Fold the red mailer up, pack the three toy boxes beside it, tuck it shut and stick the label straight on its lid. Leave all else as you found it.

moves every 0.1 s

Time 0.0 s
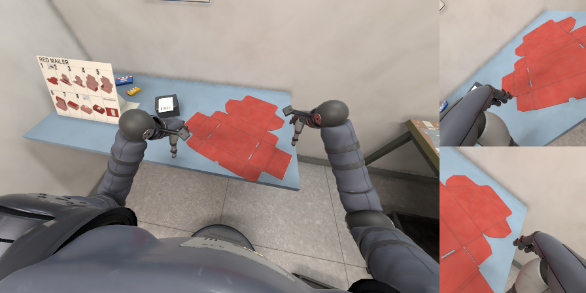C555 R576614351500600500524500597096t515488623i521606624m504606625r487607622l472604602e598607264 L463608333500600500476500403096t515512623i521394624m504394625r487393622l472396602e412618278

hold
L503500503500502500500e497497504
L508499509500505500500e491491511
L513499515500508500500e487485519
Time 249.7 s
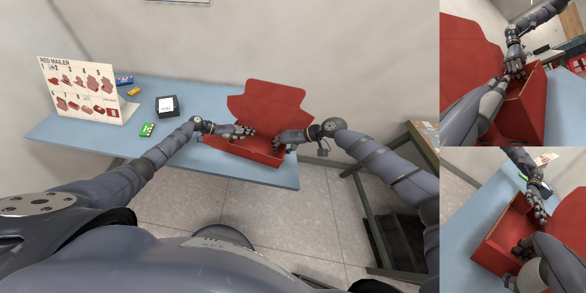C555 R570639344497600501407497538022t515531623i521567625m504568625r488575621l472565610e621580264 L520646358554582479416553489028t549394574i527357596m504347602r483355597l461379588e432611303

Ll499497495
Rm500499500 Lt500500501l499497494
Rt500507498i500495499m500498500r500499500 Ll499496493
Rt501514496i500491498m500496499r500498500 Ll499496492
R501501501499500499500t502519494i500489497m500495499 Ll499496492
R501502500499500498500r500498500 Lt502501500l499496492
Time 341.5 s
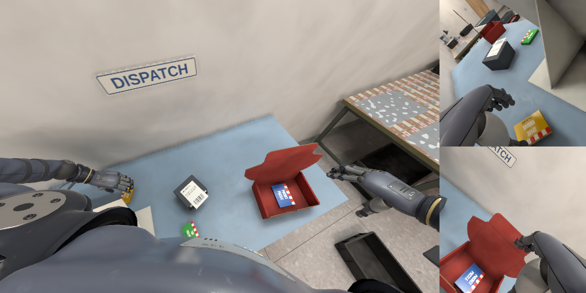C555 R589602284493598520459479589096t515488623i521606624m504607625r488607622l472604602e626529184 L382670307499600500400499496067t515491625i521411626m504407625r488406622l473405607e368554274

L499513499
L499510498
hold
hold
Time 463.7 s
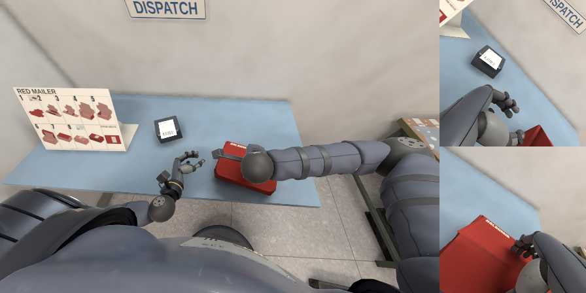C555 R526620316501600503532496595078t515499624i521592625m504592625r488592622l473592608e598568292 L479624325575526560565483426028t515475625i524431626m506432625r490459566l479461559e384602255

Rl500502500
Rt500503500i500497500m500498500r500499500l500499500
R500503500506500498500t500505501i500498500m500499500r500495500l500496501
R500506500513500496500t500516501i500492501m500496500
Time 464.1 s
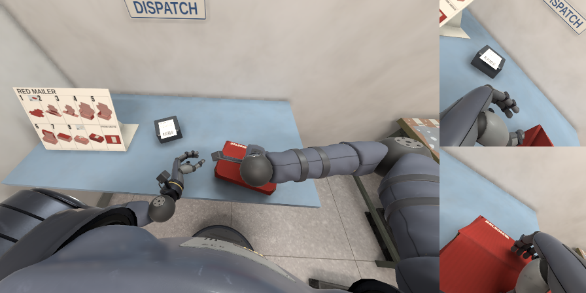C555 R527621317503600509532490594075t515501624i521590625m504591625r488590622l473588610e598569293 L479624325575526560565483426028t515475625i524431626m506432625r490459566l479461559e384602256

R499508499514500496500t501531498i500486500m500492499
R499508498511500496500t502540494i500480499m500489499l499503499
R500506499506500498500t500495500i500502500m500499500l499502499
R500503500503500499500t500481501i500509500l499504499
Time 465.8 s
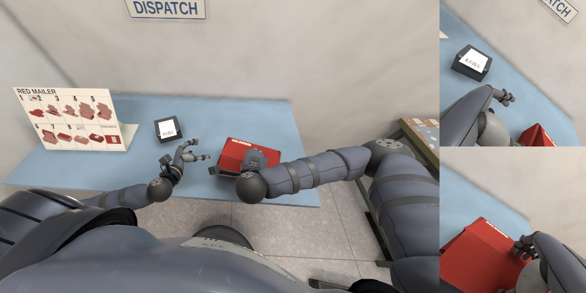C555 R526623317508597523532476592067t515505624i521587625m504587625r488588622l472590609e594572294 L481622337582532548554488417091t515506625i524400626m506400626r490459566l479461559e383600260

L508495539501516508500i500495498
L508496538501516508500
L509497537501516508500
L511497535502516508500
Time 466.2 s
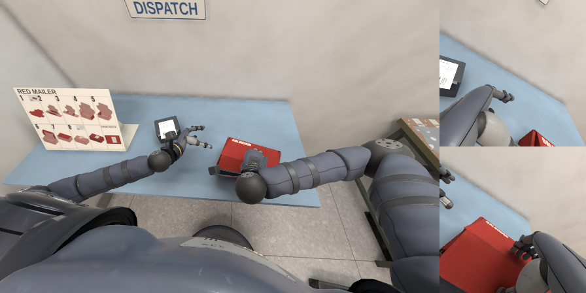C555 R526624317508597523532476592065t515508624i521587625m504587625r488588622l472590609e594572294 L485621352587540529534495406096t515512623i524399626m506394626r490459566l479461559e383594275

L513498534502516508500e505477544
Rt500501500 L515500535501516508500
L518501535501516508500
L522502534501516508500
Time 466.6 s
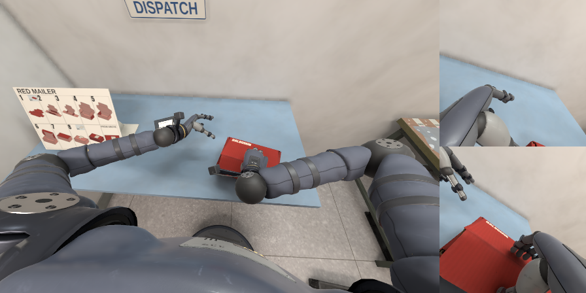C555 R526623317508597523532476592065t515508624i521587625m504587625r488588622l472590609e594572294 L491621366587549509511500401096t515512623i524399626m506394626r490459566l479461559e386584294

L525503530501515508500
L526503527501515508500
Rt501500500 L527503522502515508500
L527501517502514508500
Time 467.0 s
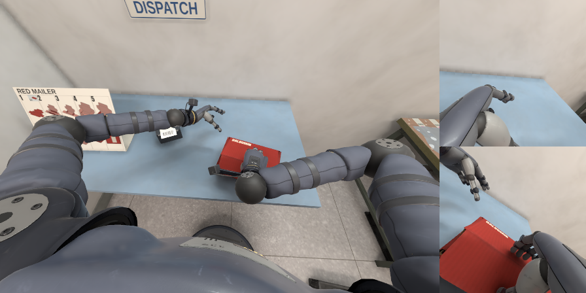C555 R526623317508597523532476592065t515507624i521587625m504587625r488588622l472590609e594572294 L502623377581558491488502401096t515512623i524399626m506394626r490459566l479461559e398569314

L528502512501513508500
L531504507501511507500
L536507502501510506500
L542513498501509506500
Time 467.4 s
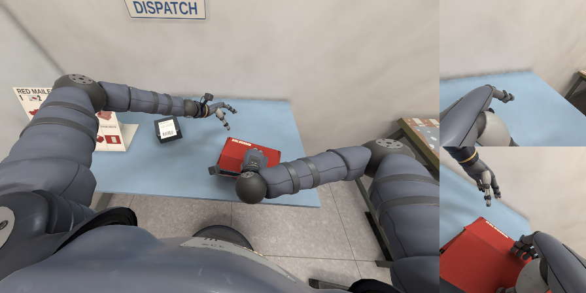C555 R526623317508597523532476592065t515507624i521587625m504587625r488588622l472590609e594572294 L515625380572566478470501405096t515512623i524399626m506394626r490459566l479461559e418552328

L545515499501508505500
Rt499500500 L545517498501507504500
L544518496501506504500
L543523490500504502500
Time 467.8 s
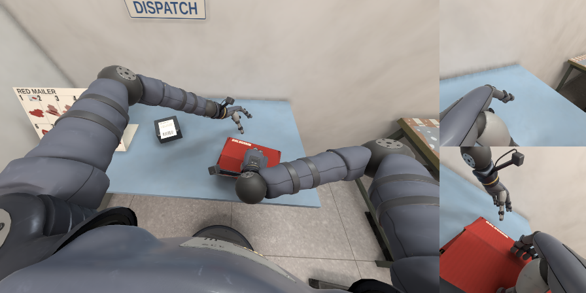C555 R526623317508597523532476592065t515507624i521587625m504587625r488588622l472590609e594572294 L534632379565570472460500409096t515512623i524399626m506394626r490459566l479461559e441552333

L541524486
L533524483
Rt500499500 L522518482
L509510482
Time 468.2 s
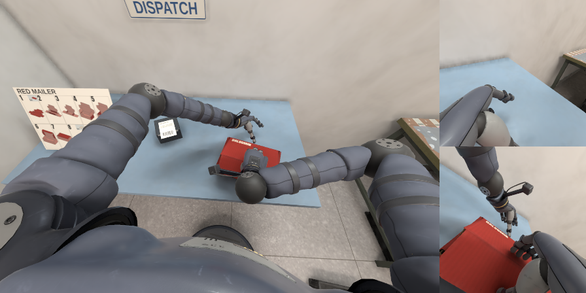C555 R526623317508597523532476592065t515507624i521587625m504587625r488588622l472590609e594572294 L549641372564570470458500409096t515512623i524399626m506394626r490459566l479461559e450563332

L500502486
L498499492
hold
hold
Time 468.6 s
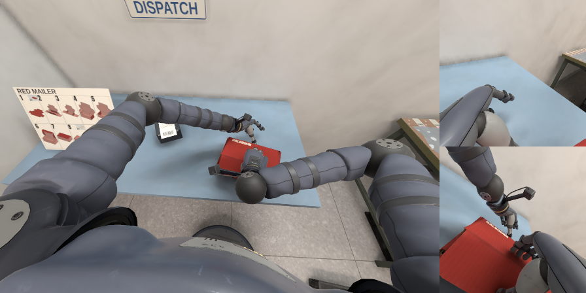C555 R527623317508597523532476592066t515506624i521587625m504587625r488588622l472590609e594572294 L549642368565570471459500409096t515512623i524399626m506394626r490459566l479461559e446568331

hold
hold
R501500500505500498500 L499500500
R502500500510500496500t499500500
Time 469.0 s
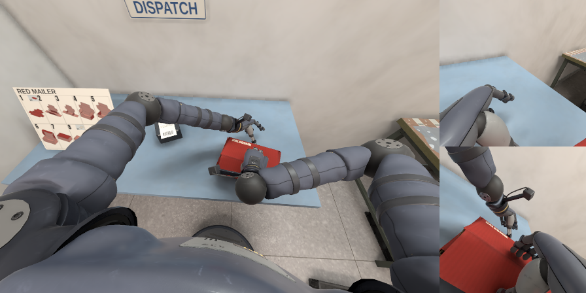C555 R527623317508596525532473591067t515506624i521587625m504587625r488588622l472590609e593572294 L549642368565570471459500409096t515512623i524399626m506394626r490459566l479461559e446568331

R502501500513500496500t499501500e487496508
R500502501512500496500e475473519
R500501503510500496500t499502500e469460523
R502499505508500497500e471464518
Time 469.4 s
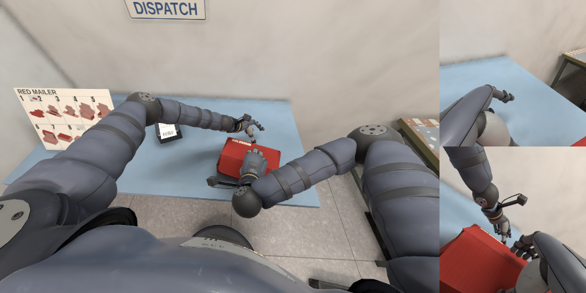C555 R527624318514590541529457585068t515505624i521587625m504587625r488588622l472590609e584564300 L548643368565570471459500409096t515511623i524399626m506394626r490459566l479461559e446568331

R503499505505500498500
R503499505t500504500e495490503
R503498505 Lt500503499
R503498505t500505500 Lt500504499
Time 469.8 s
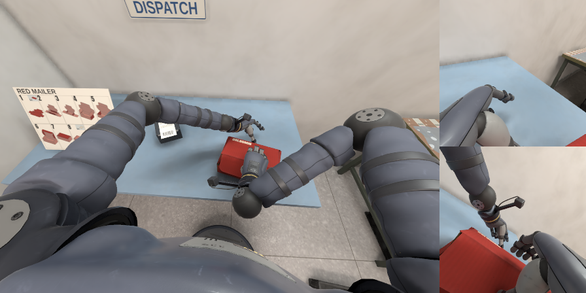C555 R528623320515588545529453583068t515504624i521587625m504587625r488588622l472590609e580557303 L548642368565570471459500409096t515509624i524399626m506394626r490459566l479461559e446567331

R502499504t500505500
Rt500506500 Lt500506498
hold
Rt501507501 Lt500507498
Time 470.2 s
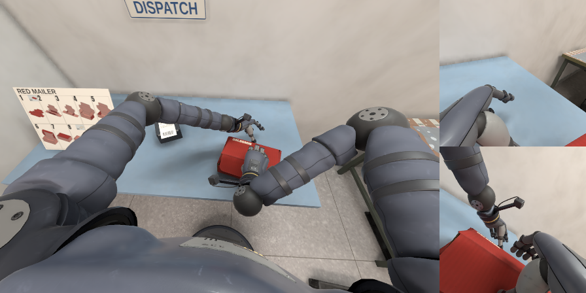C555 R529623321515588545528453583068t514505624i521587625m504587625r488588622l472590609e581556303 L549642368565570471459500409096t515509624i524399626m506394626r490459566l479461559e446567331

Lt500507498
Rt501507501 Lt501508497
hold
Lt501509497
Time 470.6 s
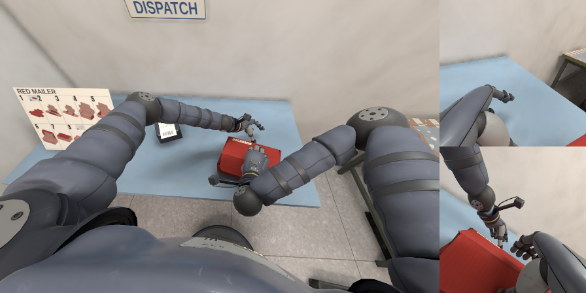C555 R529622321515588545528453583066t515506625i521587625m504587625r488588622l472590609e581556303 L549642368565570471459500409096t515510623i524399626m506394626r490459566l479461559e446567331

Rt501507500
Lt501509497
L500500498
Lt501509496
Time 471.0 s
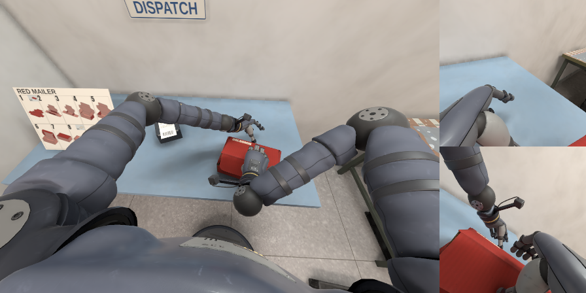C555 R529622321515588545528453583065t515507625i521587625m504587625r488588622l472590609e581556303 L549642368565570471459500409096t515511623i524399626m506394626r490459566l479461559e446568331

hold
hold
Rt499505499 Lt501509496
hold
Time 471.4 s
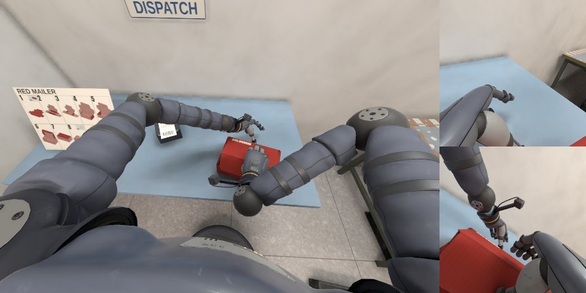C555 R529622321515588545528453583065t516507624i521587625m504587625r488588622l472590609e581556303 L549642368565570471459500409096t514511623i524399626m506394626r490459566l479461559e446568331

R501501502498500501500 Lt502509497
R502503505493500502500
R503503507490500503500
R504503508491500503500t500505501 Lt502509497
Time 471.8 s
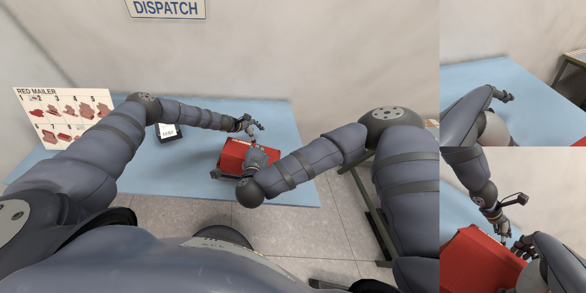C555 R529624322512593535530463588066t515506624i521587625m504587625r488588622l472590609e585555301 L549642368565570471459500409096t514512623i524399626m506394626r490459566l479461559e446568331

R503501507493500503500
R502499506495500502500
R502497505496500501500
R501497504497500501500t500508500 Lt502508497
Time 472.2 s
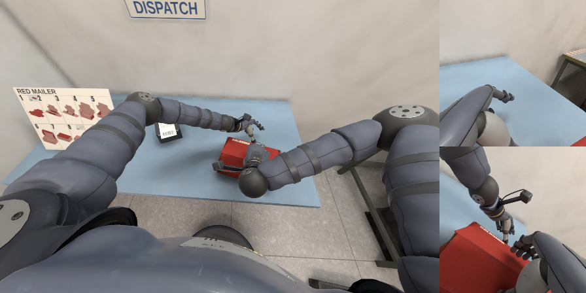C555 R530623324510595528531470590068t515504624i521587625m504587625r488588622l472590609e589553300 L549642368565570471459500409096t515512623i524399626m506394626r490459566l479461559e446568331

R502496504497500501500t500509500
R502496505497500501500t500510500
R501497504498500501500e503493499
Lt503509497
